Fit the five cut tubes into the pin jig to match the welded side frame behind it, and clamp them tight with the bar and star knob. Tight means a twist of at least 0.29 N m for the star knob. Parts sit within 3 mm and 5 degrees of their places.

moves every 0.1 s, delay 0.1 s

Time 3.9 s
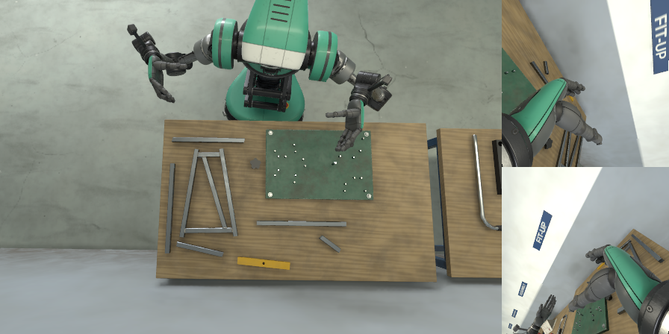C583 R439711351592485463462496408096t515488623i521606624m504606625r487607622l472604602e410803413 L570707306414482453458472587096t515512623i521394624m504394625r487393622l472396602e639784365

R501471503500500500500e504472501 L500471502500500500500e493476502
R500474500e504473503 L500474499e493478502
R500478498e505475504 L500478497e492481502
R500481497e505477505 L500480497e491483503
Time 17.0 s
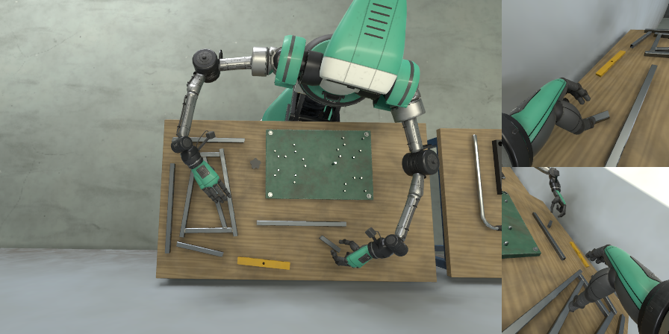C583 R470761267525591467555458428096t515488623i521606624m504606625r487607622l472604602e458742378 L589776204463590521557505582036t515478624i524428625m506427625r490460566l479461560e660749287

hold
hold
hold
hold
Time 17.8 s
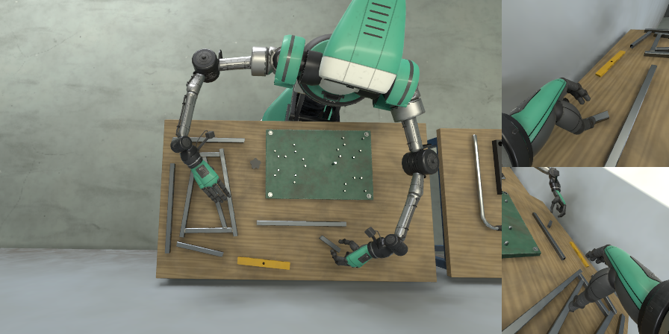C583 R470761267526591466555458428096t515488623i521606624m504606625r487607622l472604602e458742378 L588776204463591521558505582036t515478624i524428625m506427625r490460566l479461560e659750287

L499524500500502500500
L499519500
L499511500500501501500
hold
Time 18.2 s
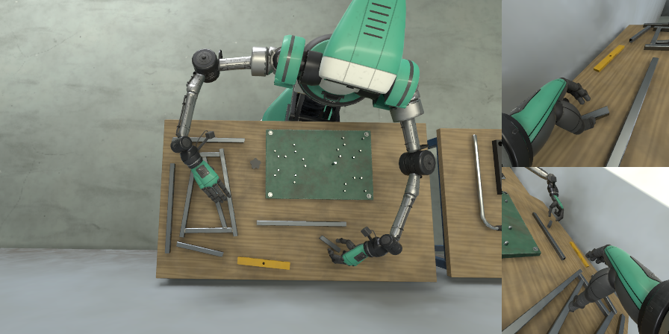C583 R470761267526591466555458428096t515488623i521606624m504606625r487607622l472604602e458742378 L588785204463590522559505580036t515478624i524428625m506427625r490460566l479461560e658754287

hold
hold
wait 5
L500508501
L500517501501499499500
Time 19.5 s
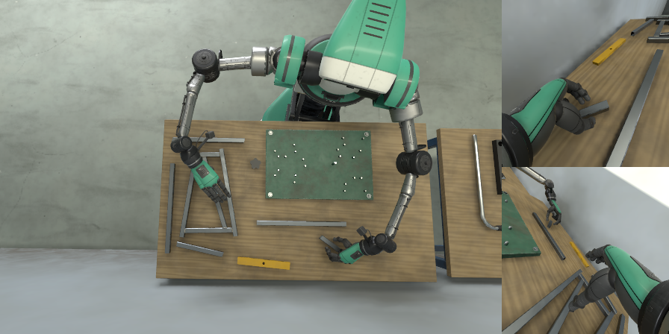C583 R470761267526591466555458428096t515488623i521606624m504606625r487607622l472604602e458742378 L587793205463590522559504581036t515478624i524428625m506427625r490460566l479461560e658757288

L501507500
hold
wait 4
Lt500497500i500503500m500503500
Lt500492500i500509500m500508500
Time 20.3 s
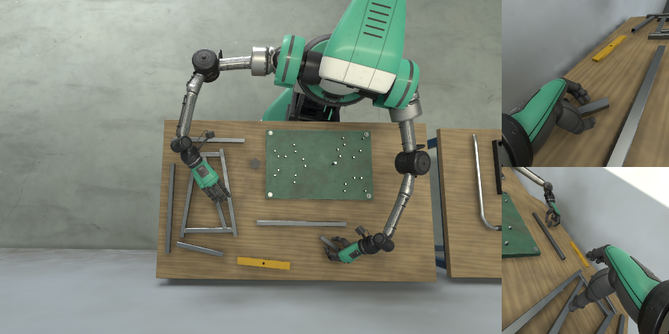C583 R470761267526591466555458428096t515488623i521606624m504606625r487607622l472604602e458742378 L587796205463590522559504581036t515478624i524428625m506427625r490460566l479461560e658758288

Lt500488500i500512500m500512500
Lt500489500i500508500m500512500
Lt500496500i500506500m500505500
Lt500500499i500503500m500501500
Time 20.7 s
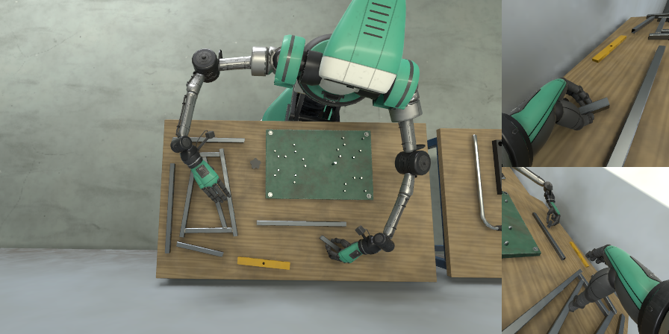C583 R470761267526591466555458428096t515488623i521606624m504606625r487607622l472604602e458742378 L588795204463590522559504581017t515470625i524437626m506438626r490460566l479461560e658758288

Lt501485495i498510497m499507497r500500498l500500499
Lt503471488i497515494m499513494r500500497l501500497
L500501501t504466485i497517492m499515492
Lt504468486i498516493m499514493r500500497l501499497
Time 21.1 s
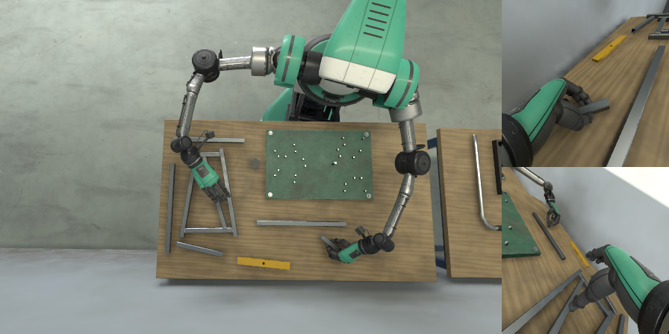C583 R470761267526591466555458428096t515488623i521606624m504606625r487607622l472604602e458742378 L587796205463590522559504581014t514468624i523439626m506439625r490460564l479461557e658758288

Li498517493r500500497l501499497
hold
Lt504469487m500514494r500500497l500500498
Lt504471488i496515494m500513494r500500497l500500498
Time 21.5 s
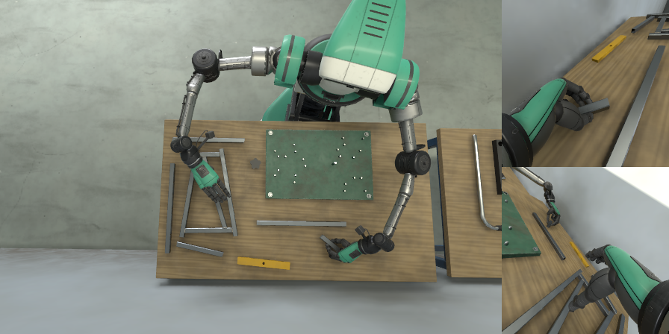C583 R470761267526591466555458428096t515488623i521606624m504606625r487607622l472604602e458742378 L587796205463590522559504581014t514468624i525440625m506439625r490460561l479460554e658758288

L500494500t504472489i496514495m500512495l500500498
L500481500t504474490r500499498l500499498
L501464500500499500500t503477492i498512496m500510496r500499498
L503450501499497500500t503482495i499510497m500508497l500499499e509478498
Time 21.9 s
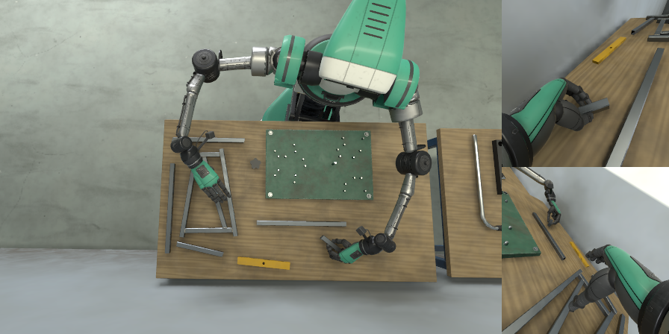C583 R470761267526591466555458428096t515488623i521606624m504606625r487607622l472604602e458742378 L588789204463590522558504581015t515468624i523439626m506439625r490459558l479460552e658756288

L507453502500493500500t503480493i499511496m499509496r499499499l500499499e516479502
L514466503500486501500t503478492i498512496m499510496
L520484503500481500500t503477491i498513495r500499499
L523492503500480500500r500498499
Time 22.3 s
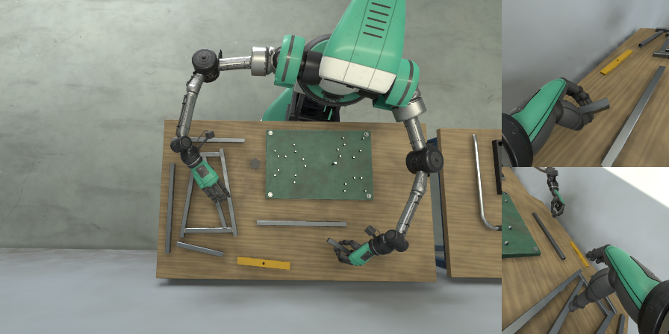C583 R470761267526591466555458428096t515488623i521606624m504606625r487607622l472604602e458742378 L591776205460590516546505588015t515468624i524439626m506439625r490459557l478459551e664750288

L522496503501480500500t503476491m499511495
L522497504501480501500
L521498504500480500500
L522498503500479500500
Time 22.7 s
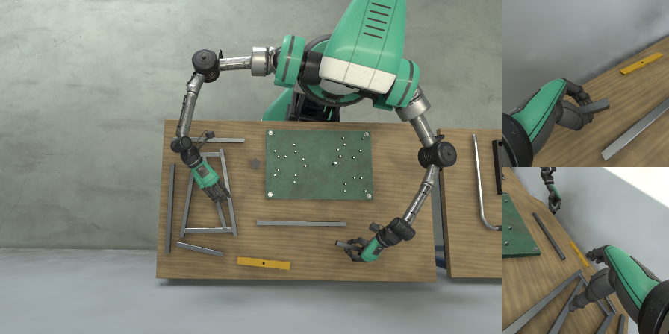C583 R470761267526591466555458428096t515488623i521606624m504606625r487607622l472604602e458742378 L601774206457590503516505599015t515468624i524439625m506439625r490457556l478459551e678749295

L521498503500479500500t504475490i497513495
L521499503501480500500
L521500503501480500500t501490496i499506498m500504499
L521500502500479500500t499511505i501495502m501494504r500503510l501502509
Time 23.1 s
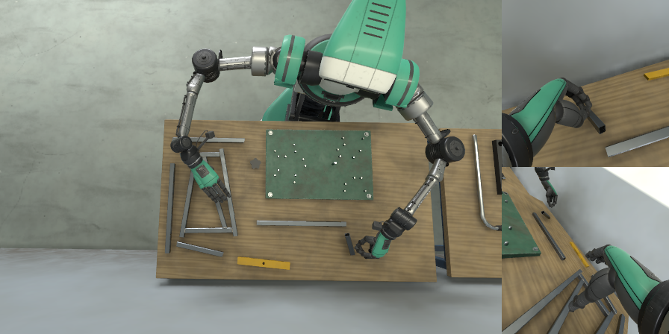C583 R470761267526591466555458428096t515488623i521606624m504606625r487607622l472604602e458742378 L610773206458590491488504599000t516454619i523446623m505447621r490457556l478459551e684748299

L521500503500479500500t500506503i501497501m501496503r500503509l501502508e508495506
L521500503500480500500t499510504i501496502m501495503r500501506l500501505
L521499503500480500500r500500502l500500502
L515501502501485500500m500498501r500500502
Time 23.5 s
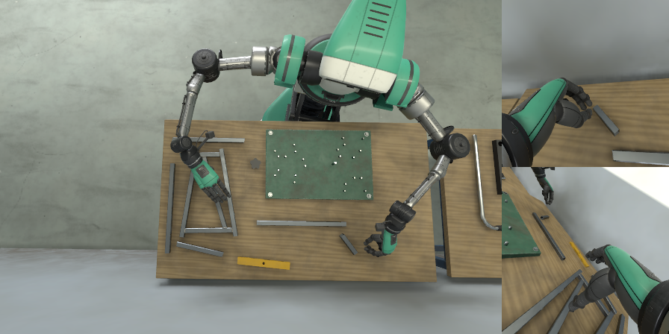C583 R470761267526591466555458428096t515488623i521606624m504606625r487607622l472604602e458742378 L619773207462590478460505591006t515463624i524442625m506442625r490460564l479460558e687747301

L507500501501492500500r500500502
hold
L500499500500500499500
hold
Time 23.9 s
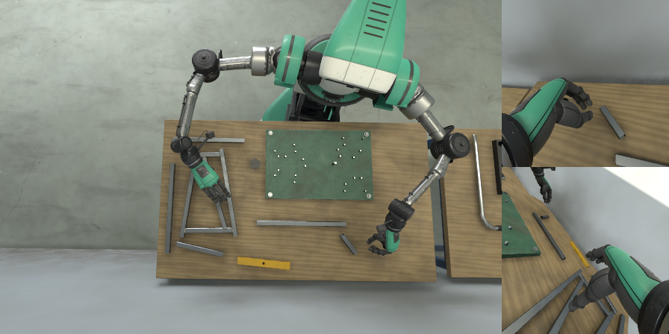C583 R470761267526591466555458428096t515488623i521606624m504606625r487607622l472604602e458742378 L621773207464590476453504588008t515464624i524442625m506441625r490460566l479461559e687747301

L500500500
L500500500t500502500i500498500m500498500
L499500499500504499500t500508500i500493500m500493500
L498501498500508499500t500513500i500487500m500487500
L497502497501512498500t500512500i500488500
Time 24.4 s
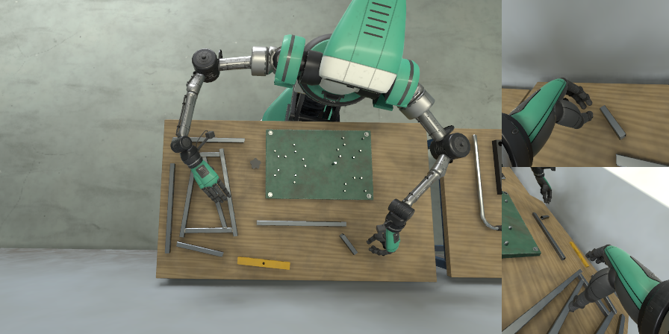C583 R470761267526591466555458428096t515488623i521606624m504606625r487607622l472604602e458742378 L621774207464591477455505589012t515467624i524440625m506439625r490460566l479461559e686747301

L497503497501515497500
L496503496501517496500
L496504496500518496500m500499500
L495504495500519496500
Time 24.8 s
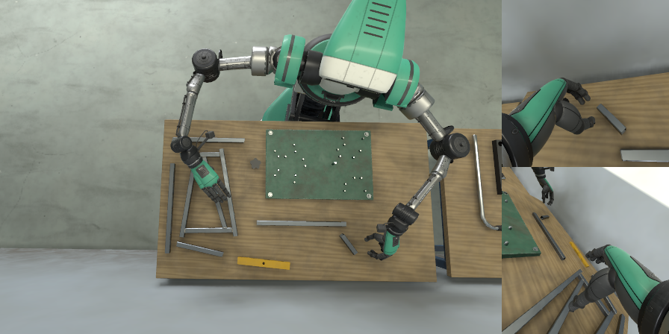C583 R470761267526591466555458428096t515488623i521606624m504606625r487607622l472604602e458742378 L619775206464592485473505596035t515478624i524428625m506428625r490460566l479461559e686747301

L495504495500519496500
L495504496500519496500
L495504496500519496500
L495504496499519497500
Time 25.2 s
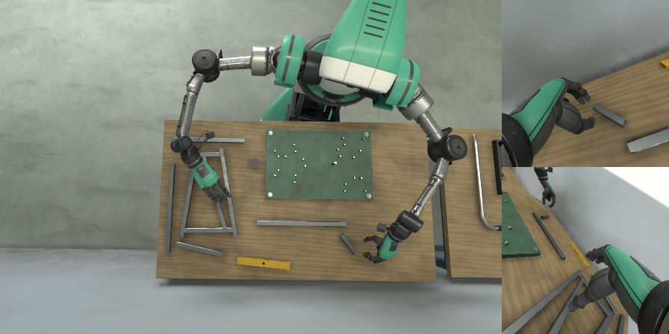C583 R470761267526591466555458428096t515488623i521606624m504606625r487607622l472604602e458742378 L617777204468595496503505600036t514479624i524428625m506428625r490460566l479461559e683748298

L495505496499518497500
L495506496499518496500e490499493
L495505496499518496500
L495504496498519496500
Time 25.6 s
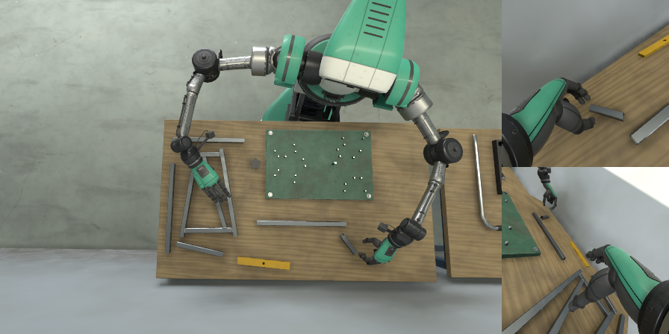C583 R470761267526591466555458428096t515488623i521606624m504606625r487607622l472604602e458742378 L616779203472596503526505596036t514479624i524428625m506428625r490460566l479461559e680748296

L495505496498519496500
L495507496497519496500
L495507496497519497500
L495507497497518497500
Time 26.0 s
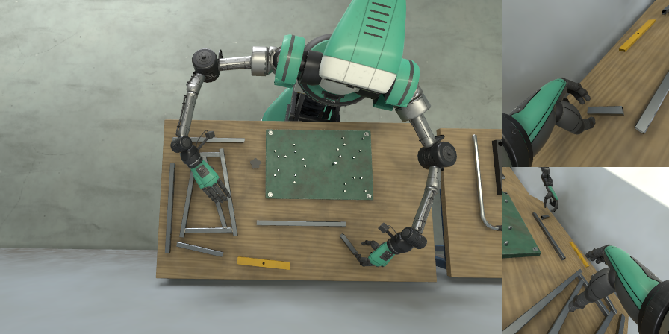C583 R470761267526591466555458428096t515488623i521606624m504606625r487607622l472604602e458742378 L614781201479597507551505586036t514479624i524428625m506428625r490460566l479461559e674749293

L495506497497518497500
L495506497497517497500
L496506497498516497500
L497505498498512498500
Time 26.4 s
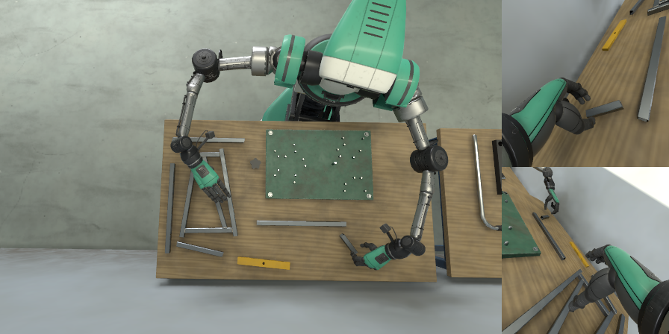C583 R470761267526591466555458428096t515488623i521606624m504606625r487607622l472604602e458742378 L612785200485599508573505568036t514479624i524428625m506428625r490460566l479461559e665749289

L497504498498509499500
L499502499499505499500
hold
hold
